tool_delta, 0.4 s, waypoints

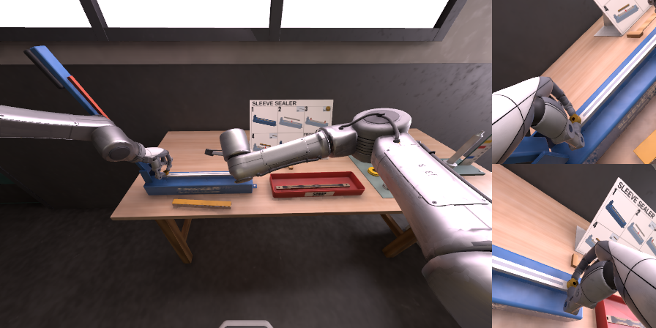R -20 458 491, 0 100 0, 23 0 97, 4, tips 17 36 122, 19 65 124, 7 49 68, -11 47 60. L -324 458 483, 0 100 0, -23 0 -97, 5, tips 17 -37 122, 18 -67 124, 7 -49 68, -11 -46 60. Base. Head 0 40. Camera 550, 0 65 76, 100 0 0

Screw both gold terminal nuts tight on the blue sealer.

R500499499500500492500t500499500i500501500m500499501r500500500 L501501500500500492499t500501500i500499500m500500500r500501500 B500500500
